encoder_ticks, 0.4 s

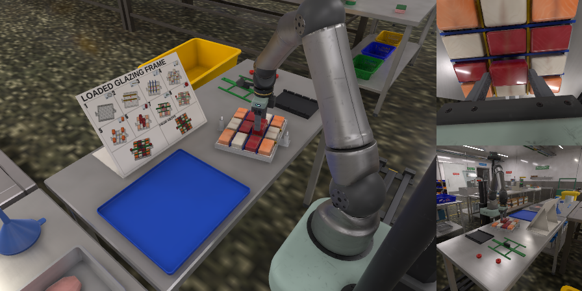R joints 22 29 -13 108 9 44 -56, 455 -261 76, -1 0 -100, 29 -96 0, 68. Torso joints 521. Base. Camera -8 547 749, 48 -58 -65, -78 -63 -1
2296,2383,1901,3275,2147,2547,1410,68,521,0,0,2048

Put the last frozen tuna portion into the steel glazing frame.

2304,2401,1910,3283,2158,2520,1401,66,521,0,0,2048
